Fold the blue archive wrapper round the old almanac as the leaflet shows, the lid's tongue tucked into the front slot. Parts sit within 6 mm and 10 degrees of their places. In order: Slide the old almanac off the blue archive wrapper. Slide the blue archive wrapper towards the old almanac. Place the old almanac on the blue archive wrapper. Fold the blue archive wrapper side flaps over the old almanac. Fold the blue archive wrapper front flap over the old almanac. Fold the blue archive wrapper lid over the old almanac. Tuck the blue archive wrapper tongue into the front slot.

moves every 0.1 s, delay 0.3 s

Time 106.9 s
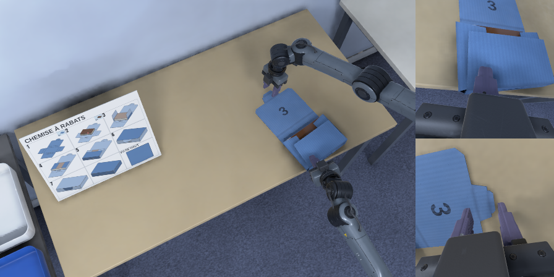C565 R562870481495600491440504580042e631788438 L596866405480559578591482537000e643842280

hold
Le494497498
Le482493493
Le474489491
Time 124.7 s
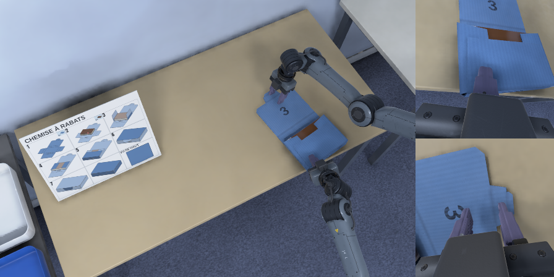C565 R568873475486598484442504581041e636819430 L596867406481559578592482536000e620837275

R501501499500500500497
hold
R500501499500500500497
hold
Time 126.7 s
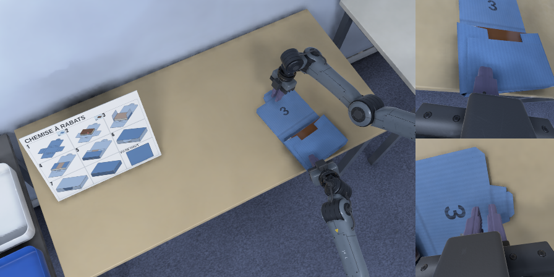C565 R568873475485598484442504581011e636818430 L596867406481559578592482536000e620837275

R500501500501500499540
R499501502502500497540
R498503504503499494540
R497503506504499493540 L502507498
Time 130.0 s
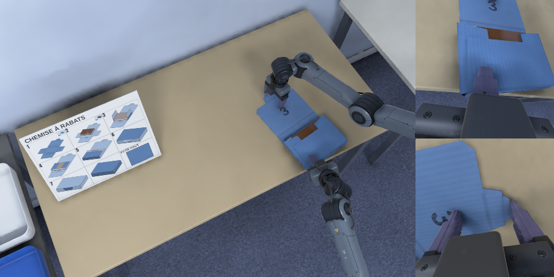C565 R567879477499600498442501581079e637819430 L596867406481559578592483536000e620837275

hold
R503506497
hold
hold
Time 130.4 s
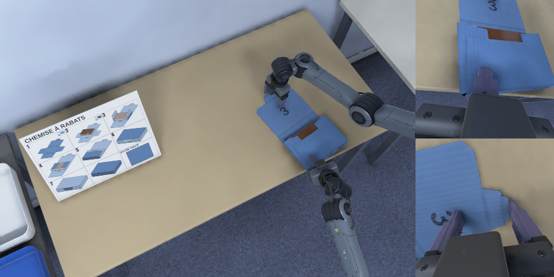C565 R567879477498600499442500581076e637819430 L596867406481560578592483536000e620837275

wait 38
R503505497501500500500
R503505497503500501500
R503505497504500503500
R503505497506499504500
R503504497507500505500
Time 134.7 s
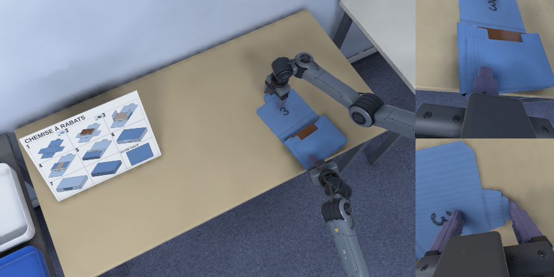C565 R567879477497600500442498581076e637820430 L596867406481560578592482536000e620837275

R504503497508500505500
R504503496508500505497
R504503496508500505500
R504503495508500505500
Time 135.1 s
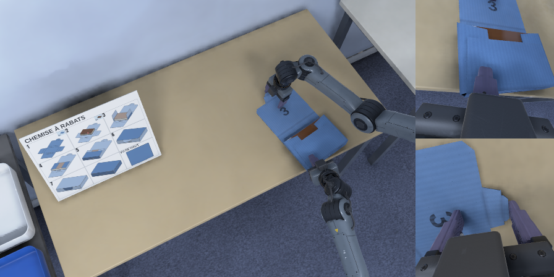C565 R567878477491599508442488581075e640825428 L596867406481560578592482536000e620837275

R504505495505499503497
R503506496
R503507497500500500497
hold
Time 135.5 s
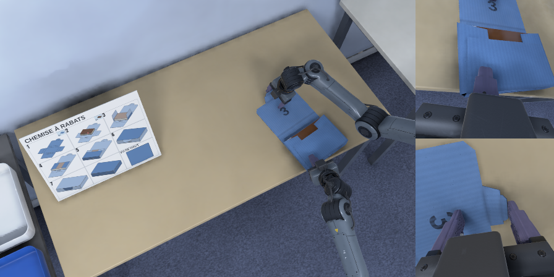C565 R568876476483597519444475579072e646833425 L596867406481560578592482536000e620837275

R503507497500500499497
hold
hold
R501501500498500498500
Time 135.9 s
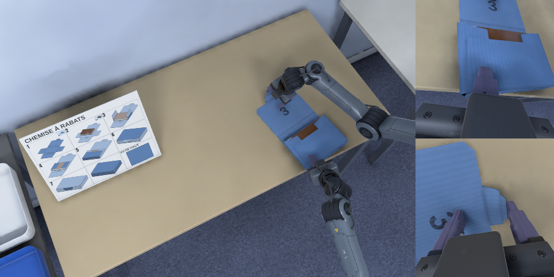C565 R567876476483596520444474579069e647834425 L596867406481560578592482536000e620837275

R498496504496500497495
R494493510494500496500
R491493514493500495495
R490495513493500495500
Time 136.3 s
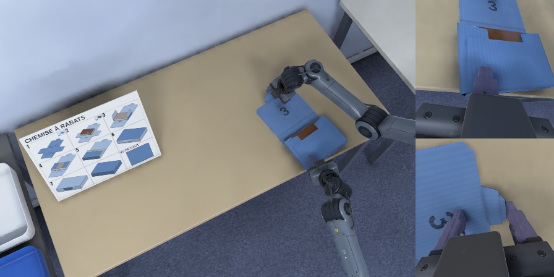C565 R567875477484597518444476579064e646833425 L596867406481559578592482536000e620837275

R493499510494500495495
R497502505495500496500
R500503502495500497495
hold
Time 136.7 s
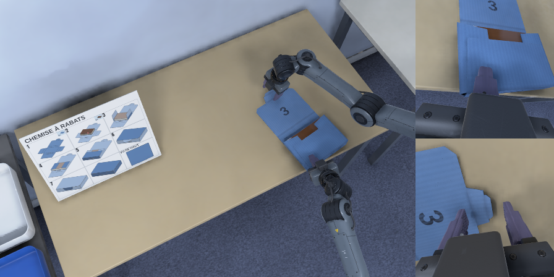C565 R563873482492599508442489581054e638820431 L596867406481559578592483536000e620837275

R500501500500500500495
hold
R501501499500500500495
hold
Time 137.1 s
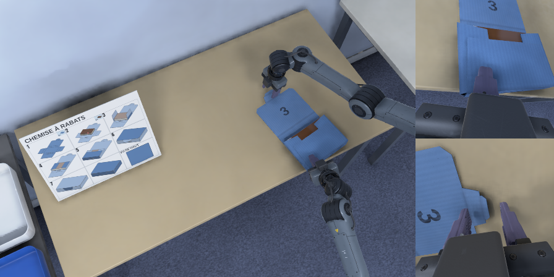C565 R563874483496600503442495581044e635811434 L596867406481559578592483536000e620837275

R501501499500500500495
hold
R500501500500500500495
hold
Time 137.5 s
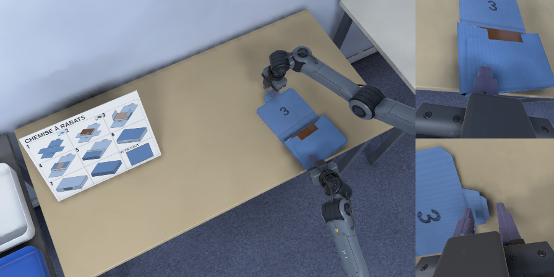C565 R563874483495600503442495581034e635812434 L596867406481559578592483536000e620837275

R501501500500500500496
R502504499
R502507498
R501506498
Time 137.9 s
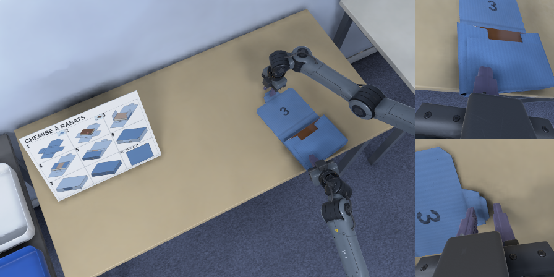C565 R562874483495600503442495581025e635812434 L596867406481559578592483536000e620837275

hold
hold
hold
R501502499498500499500
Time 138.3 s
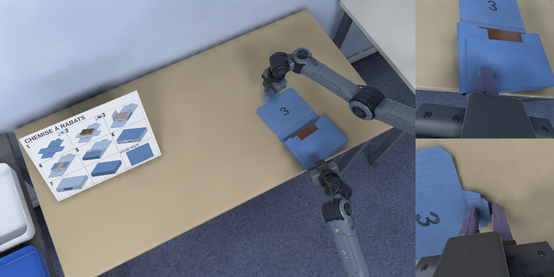C565 R563876483495600503442495581025e635813434 L596867406481559578592483536000e620837275

R503504498497500498500
R504504496498500498500
R505504495500500499494
R503504496503500502500
R503505497505500504500
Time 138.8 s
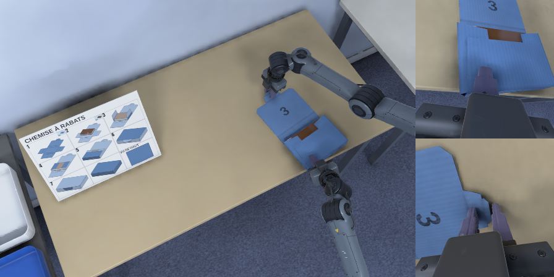C565 R563877483497600501442498581025e635811434 L596867406481559578592483536000e620837275

R503507497505500504505
R504508495505500503500
R505509493503499502505
R505509492
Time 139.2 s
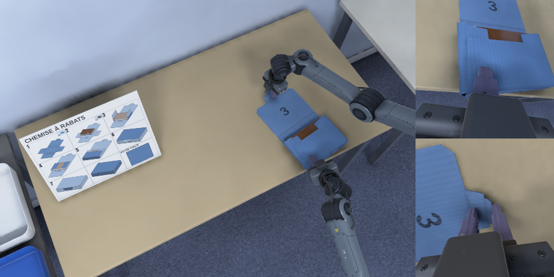C565 R564877482494600505442492581026e637817433 L596867406481560578592483536000e620837275

R506509491
R506509490497500497500
R506509491494500495500
R505509493492499494495
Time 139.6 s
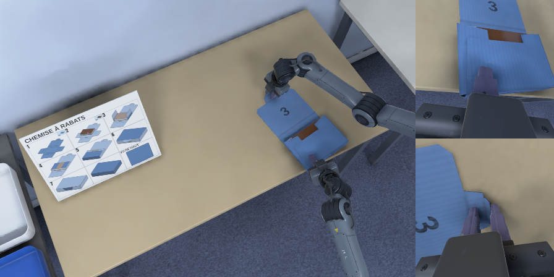C565 R564878482489599511443484580021e641822431 L596867406481560578592483536000e620837275

R504508493
R504507494497500498497
R504507494
hold
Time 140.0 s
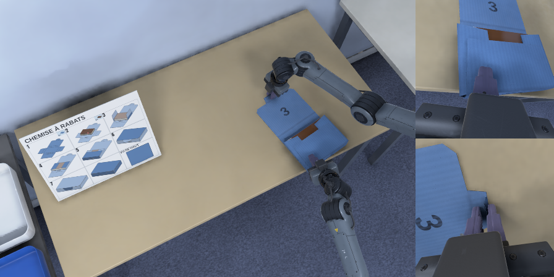C565 R565878481494600505442492581011e638818432 L596867406481560578592483536000e620837275

R503506496499499499540
R503501496499499499540
R502495497499500499540
R503490497498500498540e495491503
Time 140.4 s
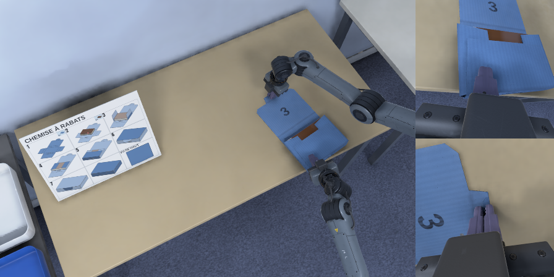C565 R565879481495600503442494581006e638817432 L596867406481560578592483536000e620837275

R504487495497500498540e494490502
R505492493497500498540e496495499
R505499491497500497540e497498498
R504502494497500498500
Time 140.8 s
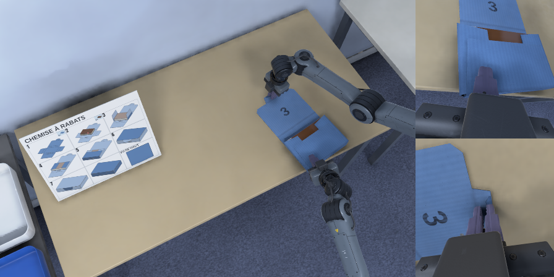C565 R565876479497600502441497581015e636815433 L596867406481559578592482536000e620838275

hold
hold
hold
hold
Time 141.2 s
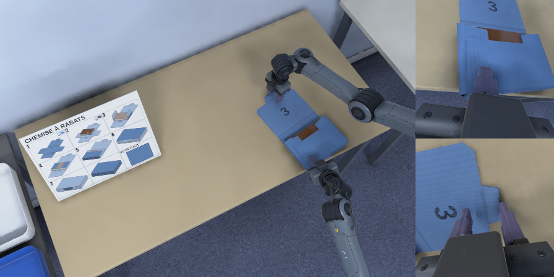C565 R567874477499600497441502581050e635814432 L596867406481559578592482536000e620838275

hold
R501501499
Re501498500 L502508498e502497499
Re502493500 Le503493499
Re503489500 Le504489499
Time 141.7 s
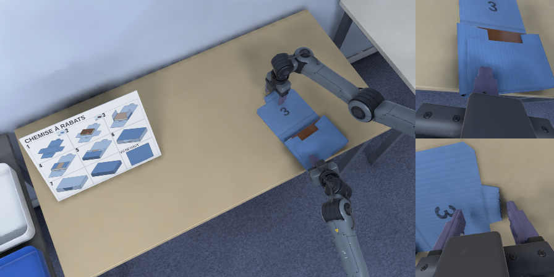C565 R567874477499600497441502581070e635814433 L596867406481559578592482536000e620837275

Re503488500 Le504488499
Re503486500 Le504487500
Re502485500 Le505487500
Re502486500 Le505487501
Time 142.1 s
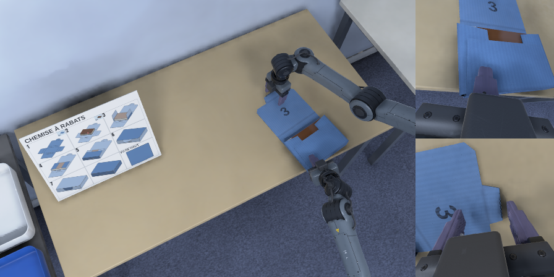C565 R567874477499600497441502581070e636811433 L596867406481559578592483536000e621834275

Re501488500 L502507498e504490501
R501500500e500492500 Le503493501
Re500496499
hold
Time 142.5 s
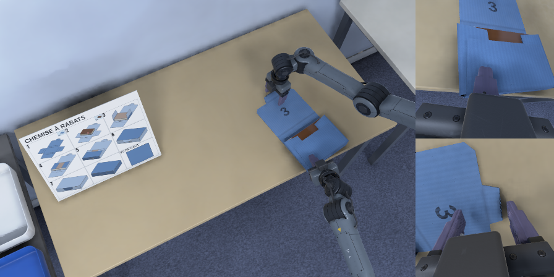C565 R567874477500600497441502581070e637805433 L596867406481559578592483536000e622828275

hold
R501501499
R501506499
R501512499500501500500
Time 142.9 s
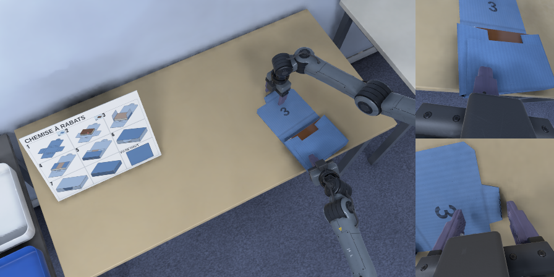C565 R567874477499600497441502581070e637802433 L596867406481559578592483536000e623826275

R501515499
R501514499
R501509500
R502507499501500500497
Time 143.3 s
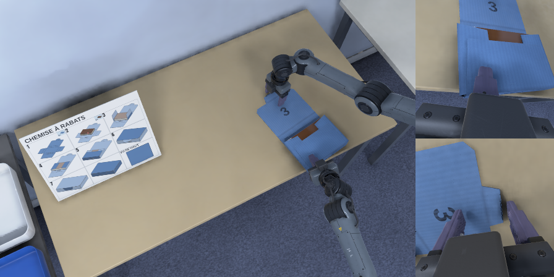C565 R567877477500600497442502581070e637803432 L596867406481559578592483536000e623826275

hold
hold
hold
hold
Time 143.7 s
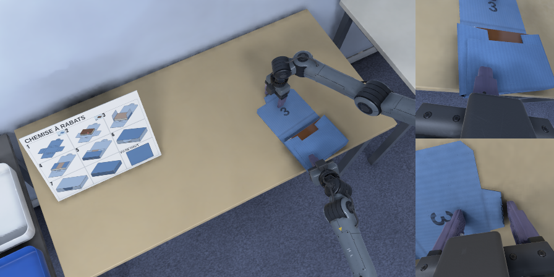C565 R567879477500600497442502581070e637802432 L596867406481559578592483536000e623826275

R502507500500500500497
hold
R502508499501500500497
hold
R502507499501500500497
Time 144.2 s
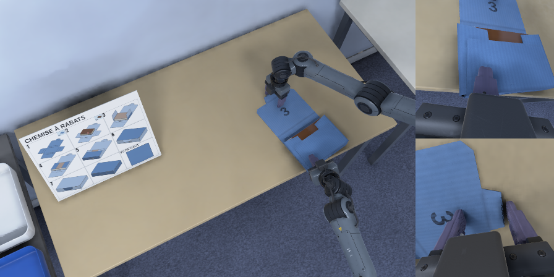C565 R567879477500600496442503581066e636802432 L596867406481559578592483536000e623826275

hold
R502508499501500501497
hold
R502507499501500500497
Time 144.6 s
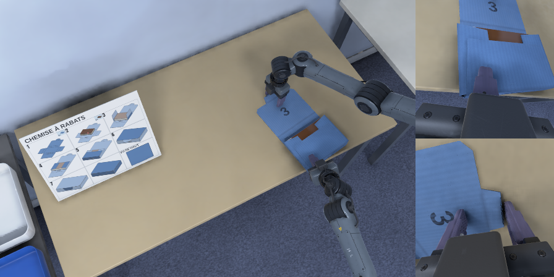C565 R567879477500600497442503581063e636802432 L596867406481559578592483536000e623826275

hold
R502507499501500500497
hold
R502508500501500501497
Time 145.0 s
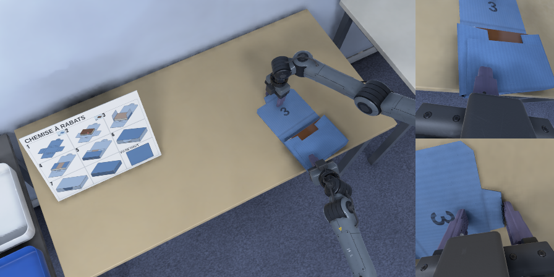C565 R567879477500600497442503581059e636802432 L596867406481559578592483536000e623826275

hold
hold
L502507497
hold
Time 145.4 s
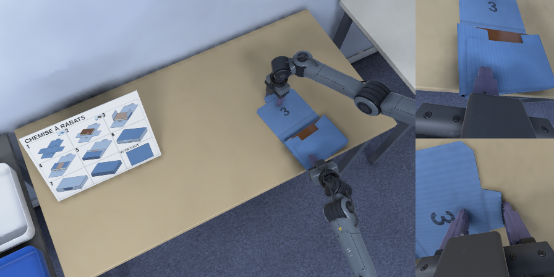C565 R567879477500600496442503581056e636802432 L596867406481559578592483536000e623826275

R502507499501500500497
hold
hold
R502506499505500503500
R502504498509500506497
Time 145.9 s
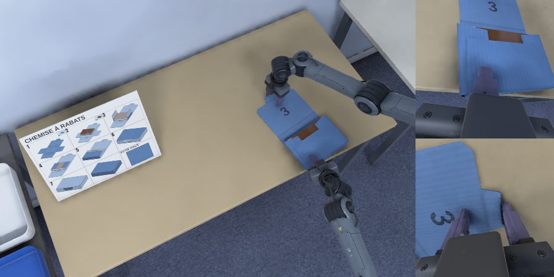C565 R567879477500600496442503581055e636802432 L596867406481559578592483536000e623826275

R502503498510500507500
R503503498510500507500
R503503497510500507497
R503502497510500507500
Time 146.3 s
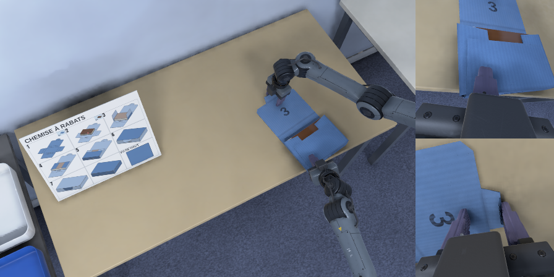C565 R567878477495600504442494581053e640808431 L596867406481559578592482536000e623826275

R503503497509500506497
R503502497506500504522
R502500499
R500497502498500498500
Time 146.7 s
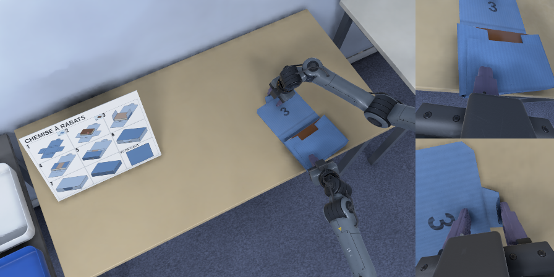C565 R568877476485597518444477579049e650818429 L596867406481559578592483536000e623826275

R499498503492500494500
R499501502488500492523
R500503500488500491500
R501503498489500492500
